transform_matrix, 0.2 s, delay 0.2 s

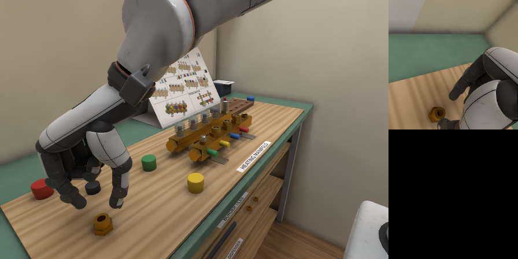R 517 411 77, -1 -1 -100, 74 67 -1, 22, tips 21 36 176, 22 97 178, 9 62 105, -14 57 94, -30 56 85. Base. Camera 209 499 321, 63 -66 -41, -73 -68 -2
matrix: -0.672 0.741 -0.007 0.517 0.741 0.672 -0.008 0.411 -0.002 -0.011 -1.000 0.077; gripper: 0.022; thumb: 0.021 0.036 0.176; index: 0.022 0.097 0.178; middle: 0.009 0.062 0.105; ring: -0.014 0.057 0.094; little: -0.030 0.056 0.085
base: 0.000 0.000 0.000

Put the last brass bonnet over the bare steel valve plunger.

matrix: -0.671 0.741 -0.007 0.517 0.741 0.671 -0.007 0.411 0.000 -0.010 -1.000 0.057; gripper: 0.021; index: 0.022 0.096 0.178; little: -0.030 0.055 0.084
